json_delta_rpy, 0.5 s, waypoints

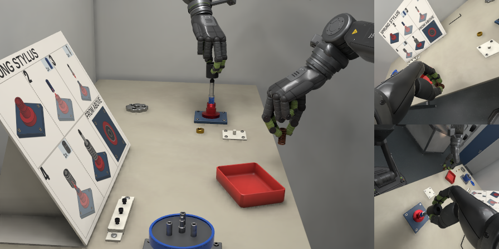R 505 -200 147, 0 1 -100, -26 97 1, 26, tips 15 25 124, 24 65 125, 7 67 125, -10 43 55, -22 42 51. L 413 142 91, 0 0 -100, -100 0 0, 8, tips 15 -34 124, 24 -56 125, 6 -58 125, -10 -43 56, -22 -42 51. Base. Camera 729 1066 427, -12 -94 -33, -99 11 3

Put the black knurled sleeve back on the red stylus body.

{"right": {"position": {"x": -0.8, "y": -0.1, "z": -27.4}, "rotation": {"roll": 0.9, "pitch": -1.7, "yaw": 0.0}, "grip": 0.13, "thumb": {"thumb_x": 1.0, "thumb_y": 17.9, "thumb_z": -4.9}, "index": {"index_x": -1.1, "index_y": -6.9, "index_z": -2.0}, "middle": {"middle_x": -0.4, "middle_y": -10.0, "middle_z": -3.9}, "ring": {"ring_x": -0.2, "ring_y": -0.4, "ring_z": 0.4}, "little": {"little_x": 0.4, "little_y": 0.0, "little_z": 0.0}}, "left": {"position": {"x": -0.1, "y": -0.1, "z": 0.1}, "grip": 0.00, "thumb": {"thumb_x": 0.6, "thumb_y": -7.8, "thumb_z": -2.1}, "index": {"index_x": -0.2, "index_y": 2.0, "index_z": -0.7}, "middle": {"middle_x": -0.2, "middle_y": 4.4, "middle_z": -1.9}, "ring": {"ring_x": -0.1, "ring_y": 0.3, "ring_z": 0.3}, "little": {"little_x": 0.3, "little_y": 0.0, "little_z": -0.1}}}
